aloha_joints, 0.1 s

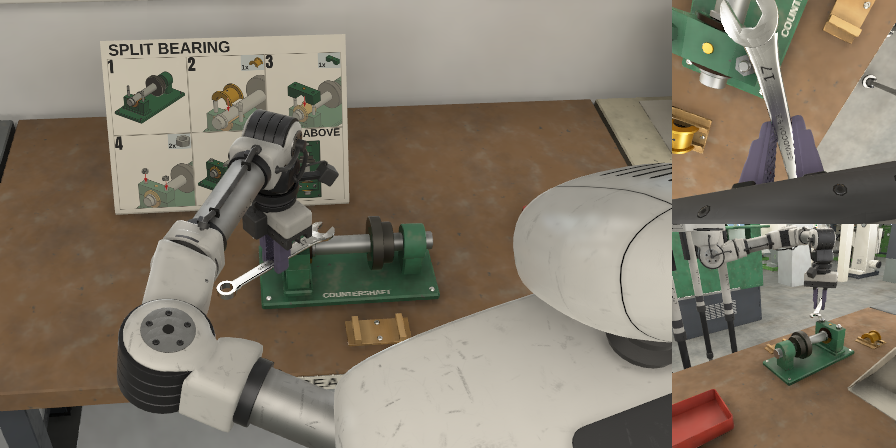R joints -57 101 88 99 -101 -90 28, 752 63 1018, 0 0 -100, -94 -34 0, 17. Torso joints 689. Camera -80 343 1908, 67 -30 -68, -39 -92 3
[-1.000, 1.755, 1.544, 1.732, -1.755, -1.564, 0.492, 0.15, 0.689]

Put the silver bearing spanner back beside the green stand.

[-1.009, 1.745, 1.524, 1.797, -1.754, -1.580, 0.600, 0.00, 0.689]
